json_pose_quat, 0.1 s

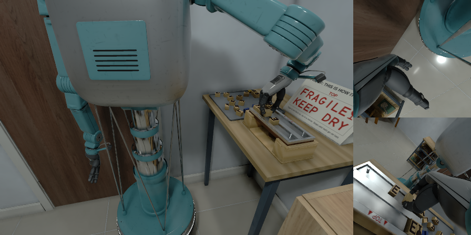R -5 -494 910, 0 0 -100, -26 96 0, 13, tips 15 25 124, 15 63 125, 7 45 63. L -74 279 542, -82 -3 -57, -54 -29 79, 96, tips 15 12 123, 21 -106 124, 4 -106 125. Base. Camera -648 -204 1268, 85 8 -52, 8 -100 -3
{"right": {"position": [-0.005, -0.494, 0.910], "rotation": [0.001, 0.134, -0.991, 0.002], "gripper": 0.013, "thumb": [0.015, 0.025, 0.124], "index": [0.015, 0.063, 0.125], "middle": [0.007, 0.045, 0.063]}, "left": {"position": [-0.074, 0.279, 0.542], "rotation": [0.285, 0.716, -0.522, -0.364], "gripper": 0.096, "thumb": [0.015, 0.012, 0.123], "index": [0.021, -0.106, 0.124], "middle": [0.004, -0.106, 0.125]}, "base": [0.000, 0.000, 0.000]}

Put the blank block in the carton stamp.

{"right": {"position": [-0.006, -0.494, 0.906], "gripper": 0.000, "thumb": [0.016, 0.039, 0.121], "index": [0.017, 0.050, 0.121]}}
